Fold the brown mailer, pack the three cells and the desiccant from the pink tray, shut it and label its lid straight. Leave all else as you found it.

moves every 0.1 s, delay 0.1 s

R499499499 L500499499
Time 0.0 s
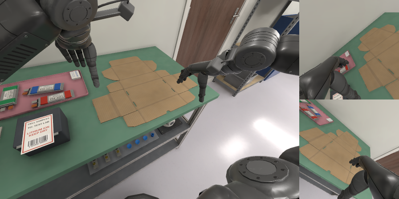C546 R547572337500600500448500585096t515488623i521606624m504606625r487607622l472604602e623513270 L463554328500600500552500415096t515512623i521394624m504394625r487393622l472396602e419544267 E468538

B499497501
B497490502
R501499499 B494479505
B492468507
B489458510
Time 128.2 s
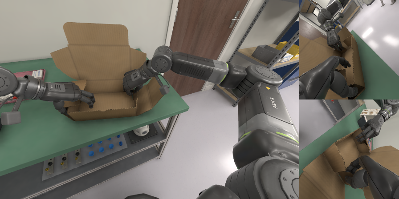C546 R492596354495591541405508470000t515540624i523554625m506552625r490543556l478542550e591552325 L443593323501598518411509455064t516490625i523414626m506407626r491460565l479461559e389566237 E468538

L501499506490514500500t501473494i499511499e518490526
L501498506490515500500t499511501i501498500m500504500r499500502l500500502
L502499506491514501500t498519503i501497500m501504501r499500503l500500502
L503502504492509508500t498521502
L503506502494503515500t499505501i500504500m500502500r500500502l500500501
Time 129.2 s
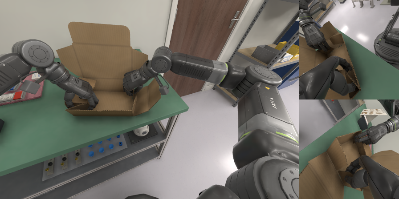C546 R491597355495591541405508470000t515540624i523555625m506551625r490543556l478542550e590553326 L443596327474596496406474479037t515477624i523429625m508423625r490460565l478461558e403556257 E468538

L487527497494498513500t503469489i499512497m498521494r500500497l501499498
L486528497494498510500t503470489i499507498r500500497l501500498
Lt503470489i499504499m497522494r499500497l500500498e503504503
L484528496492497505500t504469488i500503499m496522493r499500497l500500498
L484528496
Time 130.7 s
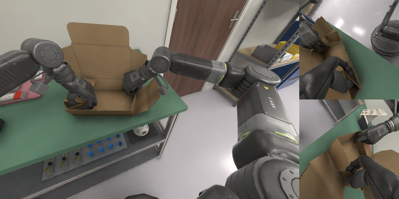C546 R491597355495591541405508470000t515539624i523554625m506551625r490543556l478542550e588553327 L442595327463593498409463480014t514469623i522450620m508430626r491461558l479458551e403552259 E468538

hold
L487525497494496503500
L491517498496498502500
L495510499497499501500t504470488i500499500m497520492r499499500
L500503499498500500500t503483495i501493503m498514496r499500503l500502502
L503497500t502500500i502484504m498505498r499500508l501502506
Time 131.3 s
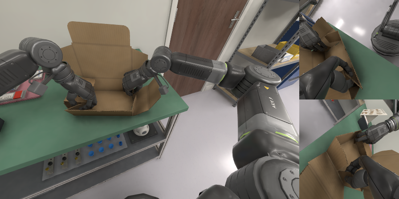C546 R491597355495591541405509470000t515539624i524555625m506551625r490543556l478542550e589553326 L443595327463593499409464480011t514467623i522451621m508431626r491460557l479458551e404552258 E468538

L503490500499499501500t501509501i502481504m499499499l500502505
L502477501499499500500t501508501i501488502m498502499
L499460500499498498500t501511501i500491501m499496500r500499505l500500502
L494447502500497491500t501506500i500496500m499498500r500500502e502476500
L486439506501494482500t501510500i500493500m500493500l500500502
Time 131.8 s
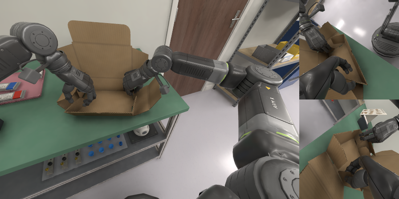C546 R492596354495591541405508470000t515539624i524555625m506551625r490543556l478542550e591552325 L444584326465594498409465479032t515478625i524430625m506430625r490460566l479460557e405548258 E468538

L481442508501493478500t500504500
L483456506501494480500t500501500
L490473504501496487500m500499500l500501501
hold
L499496500
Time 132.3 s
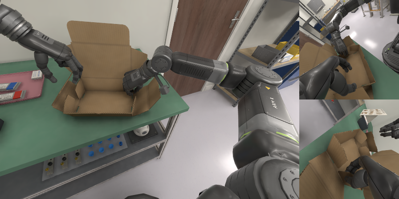C546 R492596354495591541405508470000t515539624i524554625m506551625r490543556l478542550e591552325 L439563330493600498405493470042t516482624i524425625m506425625r490460566l478461559e405541257 E468538

hold
hold
Lt499500500
hold
hold
L499501498
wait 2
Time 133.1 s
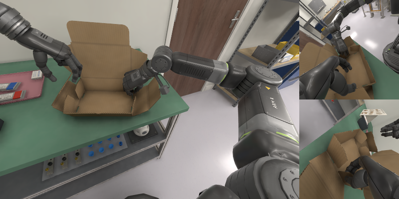C546 R492596354495591541405508470000t515539624i524554625m506551625r489543556l478542550e591552325 L439563330493600498405493470042t515482624i524425625m506425625r490460566l478461559e405541257 E468538

hold
L503507501502501498500
L508516502504501497500
L511528504506501496500
L512534504507502497500e492525494
L509536502506502498500e492524493
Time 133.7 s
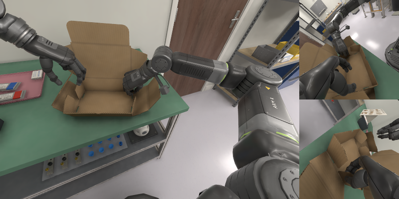C546 R492596354495591541405508470000t515539624i524554625m506551625r490543556l478542550e591553325 L441569331496600502404497471042t515482624i524425625m506425625r490460566l478461559e403546256 E468538

L503531500504501499500t500502500i500498500m500498500
L493519499
L484509498t500503500i500497500m500497500
L474501497501500500500t500506500i500494500m500494500
L467501496502500500500t500502500i500498500m500498500
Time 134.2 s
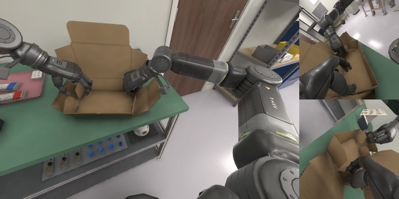C546 R492596354495591541405508470000t515539624i524554625m506551625r490543556l478542550e591552325 L442581332498600508404500472045t515483624i524423625m506423625r490460566l478461559e400554253 E468538

L466501497503500500500t500507500i500494500m500494500
L469503497503500498500t500502500i500498500m500498500
L479509498504501495500t500504500i500497500m500496500
L489516498506501491500t500496500i500504500m500503500
L499519499506502489500t501495500i500502500m500502500l501500500
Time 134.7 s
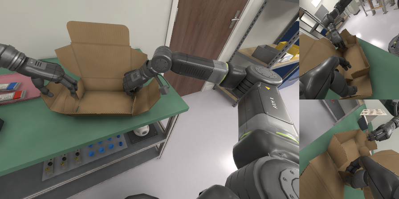C546 R492597354495591541405508470000t515539624i524554625m506551625r490543556l478542550e591553325 L427583331501599512404504473057t515489624i524417625m506417625r490460566l478461559e396557249 E468538

L504518499506503488500t501485499i499507500m500507499r500499498l501499498e497520493
Rt500517493 L508514499505505489500t502476496i499511499m500512498r500500497e501517497
L509511499504504490500t503466490i498518497m499518495r500500497l501500497
L507506499502503493500t503471489i499518496m499517495r500500497l500500498
Lt498513503i501498501m500498502r500500502l500501503
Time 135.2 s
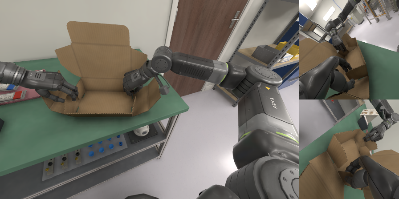C546 R492597354495591541405508470000t515540624i524554625m506551625r490543556l478542550e591553325 L429591332518596520405522478028t516470622i523427625m506427624r490460564l479460557e395567246 E468538

Lt497525508i501492503r500500502l500500502
Lt497527508m501492504
Lt499510502m500498501r500500501l500500501
Lt500501500
L500499499m500501500
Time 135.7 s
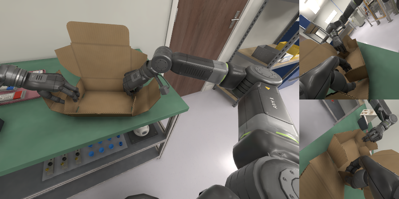C546 R492597354495591541405508470000t515540624i524554625m506551625r490543556l478542550e591553325 L431592332522595521406526480036t514480625i523429626m506428625r490460565l479461559e395568246 E468538

hold
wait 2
L502500499497504500500t500495500i500506500m500505500
L503501499495507499500
L504501500496507499500t500495500i500506500m500505500
L502501499498505500500t500496500i500506500m500505500
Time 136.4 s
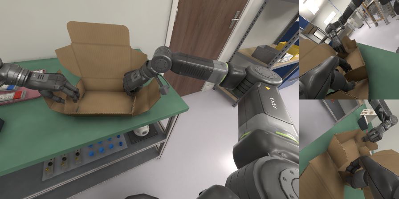C546 R492597354495591541405508470000t515540624i524554625m506551625r490543556l478542550e591553325 L431592332523596517405526484026t515474624i523433626m506433625r490460566l479461559e397567249 E468538

Lt500496500i500506500m500505500
Lt500496500i500506500m500505500
L500499498499499500500t500496500i500506500m500506500
L501499498498499499500t500496500i500506500m500505500
L502500496496498499500t500496500i500506500m500506500
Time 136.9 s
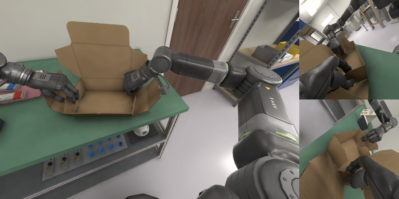C546 R492597354495591541405508470000t515540624i524554625m506551625r490543556l478542550e591553325 L432593332524596514404526487012t515468624i523442626m506440626r490460566l479461559e399566251 E468538

L503501495493497498500t500495500i500506500m500506500
L504503493490496498500t500495500m500506500
L505504492488495497500t500495500i500503499
L506505491487494497500t501493498i499505498m500504498
L506505490486494497500t503480492i497511496m499509494r500499498l500499498
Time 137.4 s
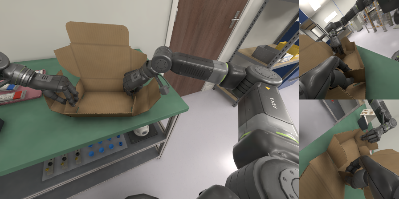C546 R492597354495591541405508470000t515540624i524554625m506552625r490543556l478542550e591553325 L434594329527596503406527479001t514464625i524449626m506447626r490460566l479461559e400566251 E468538

L507505488487494497500t505469484i496516493m498515490r500500497l501500497
L507504487489493497500t505467483i495517492m498517490l501500497
L508503485494493497500t506466483i496519491r500500497l501499498
L508501485498494498500t506467483r500500497l501500498e486506483
Rt501516494m500495497 L508501486500496499500i495518491l500500498
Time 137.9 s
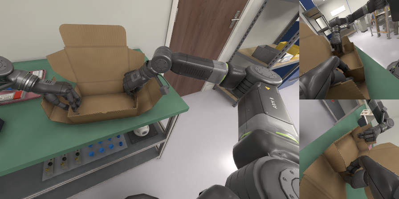C546 R492597354495591541405508469000t514540624i524553625m506553626r490543556l478542550e591553325 L437596324531594488410525463000t514462624i523450625m506449625r490460562l479461556e398569248 E468538

L506500489500496500500r500500497l500500498
L505500492
L503500494500498499500r500499497l500499498
L502500496
hold
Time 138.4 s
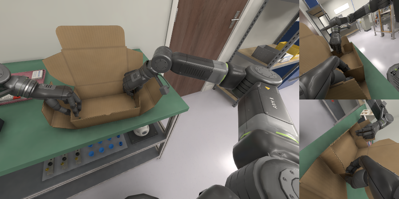C546 R492597354495591541405508469000t514540624i524553624m506553625r490543556l478542550e591553326 L440596319532594489413525458000t515462624i524450625m506449625r491460559l479460553e393571243 E468538

Lr499499499l500499499
Rt503516494m499494497
hold
L499501499500502500500r500499499l500499499
L498502500499504499500
L498504502498505499500
L498505503498503498500
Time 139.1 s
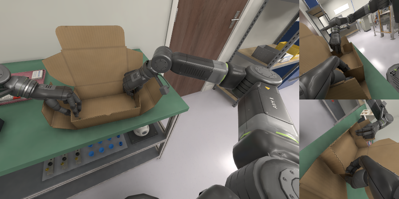C546 R492597354495591541405508469000t514540624i524553624m506553625r490543556l478542550e591553326 L440596319532594488412525459000t515461624i524450626m506449625r490458556l478458551e394571243 E468538

L498506503498502499500
L498506502498501499500
L499506501
L499505500
L498506500
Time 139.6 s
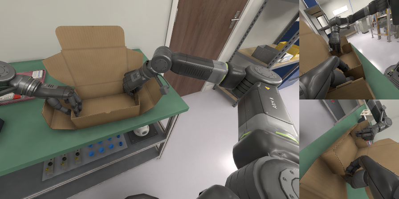C546 R491597354495591541405508469000t514540624i524553624m506553625r490543556l478542550e590553326 L440597321534593483411525461000t515461624i524450626m506449625r490458556l478458551e396570247 E468538

hold
hold
hold
Rt504520492i498490496m500492497l500500501 L499506500
Rt505530485i496486493m499487493 L499508500
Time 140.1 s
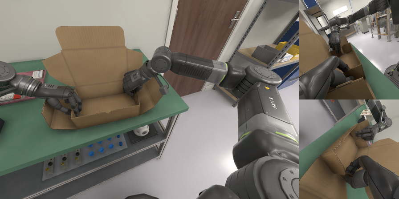C546 R491597355495591541405508469000t514540624i524553624m506553625r490543556l478542550e590553326 L439597321533593484411525461000t516461624i524449626m506449625r490458556l478458551e396571247 E468538

R497500499t506531484i496485493m499486493
R495499498t506531484i497484492m500487493
R494498499i499483492m504489495l501500500
R496497500t505524489i500486493m504492496
R499496500t502508497i502494498m501497499l501500500
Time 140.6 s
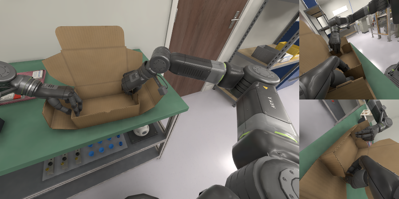C546 R490597354495591541405509469000t513541624i518553624m502552625r489543556l478542551e589553327 L439598321533593485411525461000t516461624i524449626m506449625r490458556l479458551e397571247 E468538

R502496500t499499500i501500500m496500500l499500500
Rt499499500i500501500m497501500
Rt499499500i500502500m498502500
Rt500499500i499503500m499503500l501500500
Rt500494499i501507500m499507499r500498502l501500501
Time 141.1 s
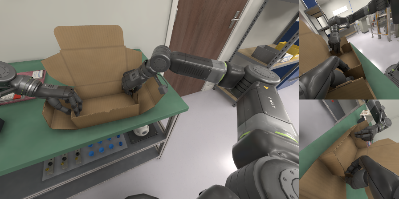C546 R490596354495591541405509469001t513538624i520555625m502554626r489543556l477542551e589553327 L439598321533593485411525461000t515461624i524450626m506449625r490458556l479458551e396571247 E468538

Rt501490500i502510501m502510500r500499503l502498503
Ri503508501m503509500r500498506l501497504
Rr500500504l500499504
Rm503502500r500500504l500499503
Rt501500500r500500502 Lt503468484i494520491r500499500
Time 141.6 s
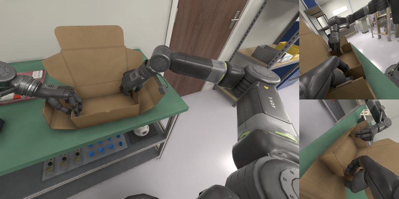C546 R490596354495591541405509469021t514529624i523565625m503565625r490541561l478539554e589553326 L439598321533593485411525461000t515461624i524450626m506449625r490458556l479458551e397571247 E468538

R500500500m502500500r500500502l501500502
Rr500500502l501500502
hold
Rr500499501l500500502
Rr500499501l500500501
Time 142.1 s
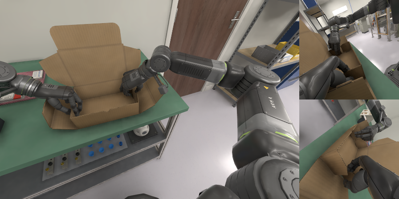C546 R491596354495591541405509469022t515528624i523565625m506566625r490542564l479539558e589553326 L439598321533593485411525461000t515461624i524450626m506449625r490457556l479458550e397571247 E468538

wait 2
L500507499
L502507500498500500500
L503507500498500501500
R499491500500501499500 L504507501498501502500
R499476500499502499500 L505507501497501502500
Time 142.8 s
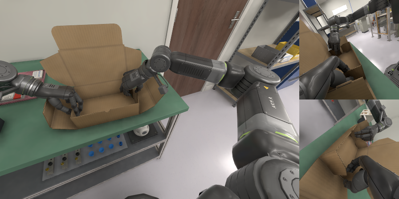C546 R491596354495591541405509469022t515528624i523565625m506566625r490541566l478539559e590553326 L440598322532593484411524461000t515462624i524450626m506449625r490457556l479458550e397570248 E468538

R503458500494503500500t500494500i501506500m500506500 L506507501
R512444500485502502500t500492500i501509500m500508500 L504507500498500501500
R523443500477501505500t500495500i500505500m500505500 L503506500
R533449501471499507500t500493500i500507500m500507500
R541462503473500508500t500496500i500503500m500503500e519497489 L501506499
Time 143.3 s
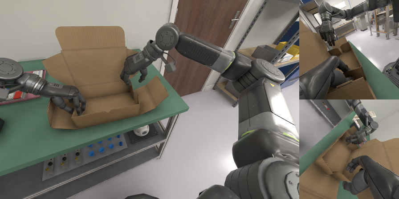C546 R495578354494597525404502471035t515522624i524572626m506572625r490541566l478539559e590548326 L442598322528594482410520462000t514462624i523451625m506448626r490457556l478458551e398569249 E468538

R547474505479503508500t500491500i500508500m500508500
R551485506487507507500t500497500i500503500m500503500
R555494508493509507500t500493500i500507500m500507500
R558505510497511507500t500497500i500503500m500503500
R561517512499512508500t500492500i500508500m500508500
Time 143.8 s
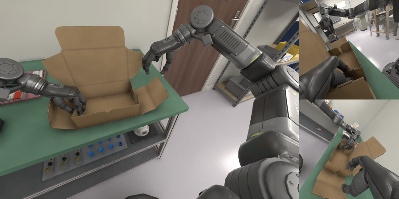C546 R517566356481598496404481480050t515514624i524580626m506580625r490541566l478539559e602549318 L442598322528594482410520462000t514462624i523451625m506448626r490457556l478458551e398569249 E468538

R551532509499511509500t500497500i500503500m500503500
R532546504499509510500t500493500i500507500m500507500 Lt506467483i495517491
R511550499499506508500t500489500i500510500m500510500
R499541497500503506500t500484500i500515500m500515500
R496526497500502504500t500484499i500512500m500516500 Li495517492m498518489
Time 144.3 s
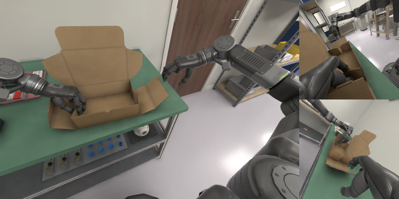C546 R536582359466594498406466496071t515504624i524590626m506590626r490541566l478539559e618551302 L442598322528594482410520462000t514461624i523451625m506448626r490457556l478458551e398569249 E468538

R498512498
Ri500505499
hold
hold
R503492501500499499500
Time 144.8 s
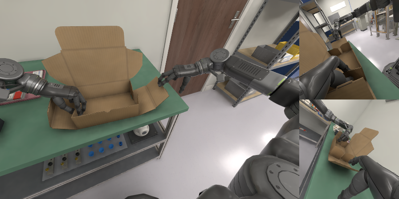C546 R535589359463593499407463498096t515488623i524604625m506606626r490541566l478539559e619552300 L442598322528594482410520462000t514461624i524451625m507448626r490457556l478458551e398569249 E468538

R509486504500498499500 L500505499499500499500
R517478508500498498500 L500505499497500498500
R522476509500499498500 L500504498496500498500t507468484
R520479508500499498500
R515486505500500498500
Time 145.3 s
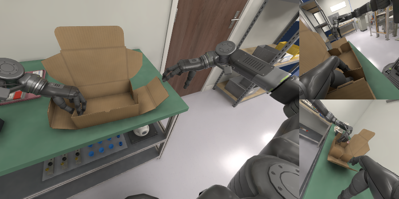C546 R541583362465594498407465496096t515488623i524606624m506606626r490541566l478539559e619551301 L442598322529594480410520461000t513461624i524451625m507448626r490457556l479458551e398569250 E468538

R507492502
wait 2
R500499499
Lt509467483m498519488
R499506499
R498520499500500501500
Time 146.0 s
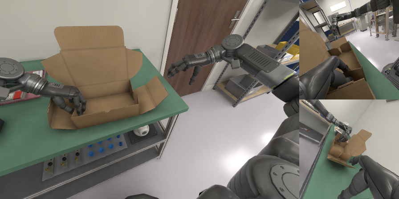C546 R545579363466594498406466496096t515488623i524606624m506606626r490541566l478539559e619551301 L442598322529594480410520462000t514461624i524451625m507448626r490457556l479458551e398569250 E468538

R494535497500500502500
R488544494500501503500
R478536491500501503500
R467516488500500503500
R462494486501499502500
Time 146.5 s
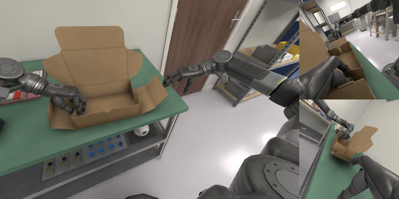C546 R540594361463593498407463497096t515488623i524606624m506606626r490541566l478539559e619552301 L442598322529594480410520462000t514461624i524451625m506448626r490457556l479458551e398569250 E468538

R465479487501499501500
R468473489500499501500t500502501i500497501m500499500
R466472489500497502500t500506502i500495502m500497500r500500499l501500499
R460477489500494502500t501515504i499489503m500492501r500500497l501500498e486500518
R454482489500491503500t501528504i499484503m500485501l501500497e479499524
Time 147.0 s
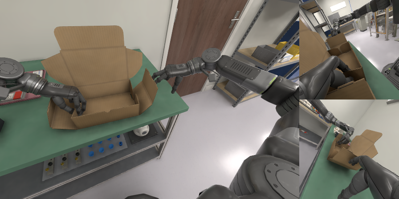C546 R524587356461592497408461495096t515490624i524603625m506605626r490541565l478539559e616553305 L442598322529594480410520462000t514461624i524451625m506448626r490457556l478458551e398569250 E468538

R449488489500489504500t501526502i499485501m500486500r500500497e472501529
R447496487499488503500t501528500i499486500m500486499r500500497l501501497
R450503488500488502500t500513498i500493498m500493499
R461509491500489501500t501515495i500491498m500491498r500500497l500501498
R472512494500491501500t499487498i502499498m500495500r500500505l500499505
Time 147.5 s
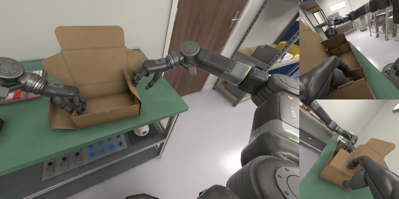C546 R500582350458590489412457479041t516527627i522580627m506585626r490541561l479540555e602554318 L442598322529594480410520462000t514462624i524451625m506448626r490457556l479458551e399569250 E468538

R479512495500493501500t499484499i502505499m500497500l500499505
R484509495500496501500i502509499 Lt510467483i494518491
R491505496500498501500
Ri500502500
Ri499499501
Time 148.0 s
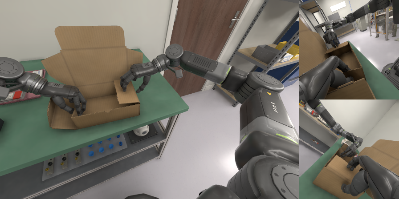C546 R491587348458589484416455470051t515514625i524581624m506580625r490541566l479539559e594557323 L442598322529594480410520462000t514461624i524451625m506448626r490457556l479458551e399569250 E468538

hold
R500501499500500499500t500502500i500497501m500499501
R499502499501500497500t500504499i500499500m500499500
R498505499502500494500t500511499i500496500m500495500r500500498l500500498
R497508498503500492500t501517498i499493499m500492499r500500497l501500497
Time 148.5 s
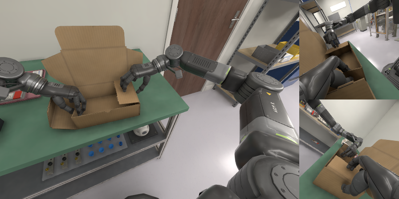C546 R491587348458590485416455470049t515515624i524579626m506580625r490541566l479539559e594557323 L442598322529594480410520462000t514461624i523451625m506448626r490457556l479458551e399569250 E468538

R497511498503500491500t500500501i500497500m500498500r500500501l500500501
R497512498504500490500t500501500i500499500l500500502
R497512498504500487500t500504500i500499500m500499500r500500501l500500501
R499510498505500486500t500507499i500497500m500498500r500500498l500501498e489489506
R500507499505500487500m500497500 Lt511467483m499519487
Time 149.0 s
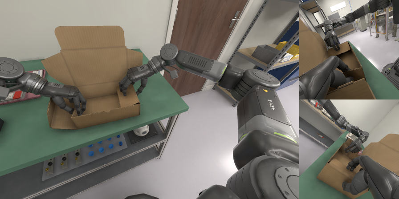C546 R490592348472596490410471468040t515521624i524576625m506577625r490540566l478539559e591555325 L442598322529594480410520462000t514461624i523451625m506448626r490457556l479458551e399569250 E468538

Rt500506499i500496500m500497500r500500498
Ri500496500m500497500
R499500499500500499500m500497500
Rt501505499i500496499r500500499l501500499
Rt501506499i500496499m500497499r500501498
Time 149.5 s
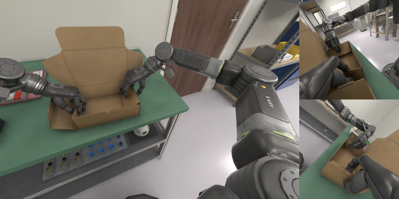C546 R491595348484598494407482467032t515525624i524573625m506574625r490540563l478540557e588553327 L442598322529594480410520462000t514462624i523451625m506448625r490457556l479458551e399569250 E468538

Rt501508498i500496499m500497499l501500498
Rr500500497l500500498
R501499499t501510498i499495499m500497499r500501497
R503499500t501511498m500497499r500500499l500501499
R503502500t501512497i499494499m500496499
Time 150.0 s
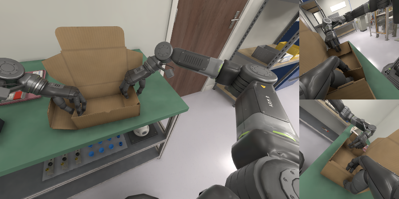C546 R491595348484599494407483467029t515527623i524571625m506571624r490541560l479540555e588553327 L442598322529594480410520462000t514462624i523451625m506448625r490457556l479458551e399569250 E468538

R501506499t501512497i499494499m500496499
R499509498t501511497i499493499m500495499
R497511498t502511497i500493499m500495499
R496513497t502513497i500494499
R495515497m500497500
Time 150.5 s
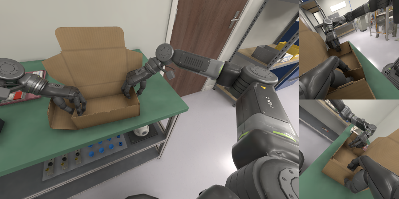C546 R492596349484598494407483467019t515532622i523566624m506566623r490541559l478541554e589553327 L442598322529594480410520461000t514462624i523451625m506448625r490457556l478458551e398569250 E468538

R495517497t500507498i500499500m499500500r500500501
R495518496t500501499i500502500m500502500
R495518496t499501499i500503500
Rr500500503
R499513497t500505499r500500503
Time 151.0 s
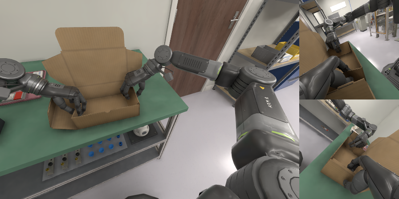C546 R490597349483598497407483467024t515526623i523565624m506565623r490543554l478541554e588554327 L442598322529594480410520461000t514462624i523452625m506448625r490457556l478458551e399569251 E468538

R501507498t500502500i500504501m500504502r500498508l500499502
R502502498498499495500t500499501i500499501m500500502r500497512l501498506
R503499499500500491500t500498501i500499501m500499502
R503500499502500487500i500502501m500500501
R504504500503500487500t501513498i500496499m500496498r500501504l500500499e489489505
